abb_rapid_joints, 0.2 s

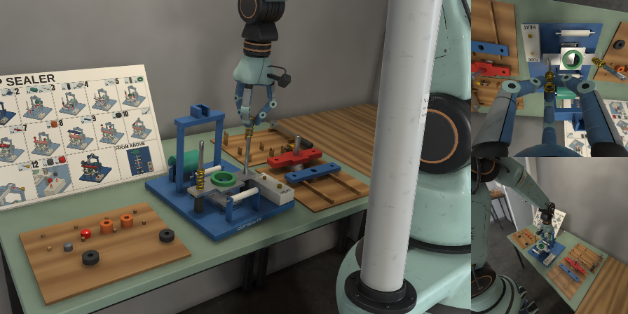R joints -4 12 115 -1 45 -60, 408 30 217, 0 0 -100, 43 90 0, 13, tips 0 -15 146, 13 7 146, -12 6 146. Torso joints 280. Base. Camera -325 650 571, 71 -57 -43, -60 -80 7
MoveAbsJ [-4.0,12.1,115.2,-0.5,44.9,-60.3], vmax, fine, tool0;
g_MoveTo 12.8;
Set_thumb [0.0,-14.8,146.0];
Set_index [13.1,6.8,145.8];
Set_middle [-12.2,6.0,146.1];
Set_torso [280.0];
Set_base [0.0,0.0,0.0];

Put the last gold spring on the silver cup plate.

MoveAbsJ [-4.0,12.4,115.4,-0.6,44.5,-60.3], vmax, fine, tool0;
g_MoveTo 0.0;
Set_thumb [0.0,-6.6,142.1];
Set_index [5.3,0.7,141.5];
Set_middle [-4.7,-0.6,141.8];
Set_base [0.1,0.0,0.0];
